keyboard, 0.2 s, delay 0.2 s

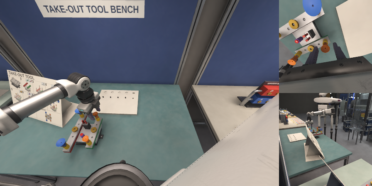R -244 487 336, 0 100 0, 24 0 97, 49. Base. Camera 628, 0 70 72, 100 0 0

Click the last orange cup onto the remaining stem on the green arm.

> d5 r28 w11
